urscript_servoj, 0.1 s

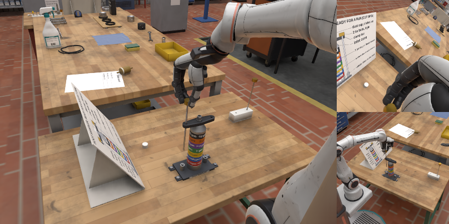R joints 11 -16 122 9 51 -52, 517 -8 329, -2 -1 -100, 96 27 -2, 15, tips 23 47 177, 34 82 177, 10 86 177, -14 61 80, -31 59 72. Torso joints 505. Base. Camera -100 295 725, 78 -30 -55, -34 -94 3
servoj([0.1850, -0.2852, 2.1291, 0.1566, 0.8830, -0.9065])
rq_move(227)
set_thumb([0.023, 0.047, 0.177])
set_index([0.034, 0.082, 0.177])
set_middle([0.010, 0.086, 0.177])
set_ring([-0.014, 0.061, 0.080])
set_little([-0.031, 0.059, 0.072])
set_torso([0.505])
set_base([0.000, 0.000, 0.0000])

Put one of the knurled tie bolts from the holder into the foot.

servoj([0.1834, -0.2765, 2.1525, 0.1784, 0.8476, -0.9121])
rq_move(254)
set_thumb([0.024, 0.068, 0.170])
set_index([0.032, 0.073, 0.175])
set_middle([0.008, 0.073, 0.171])
set_ring([-0.015, 0.061, 0.079])
set_little([-0.030, 0.059, 0.072])
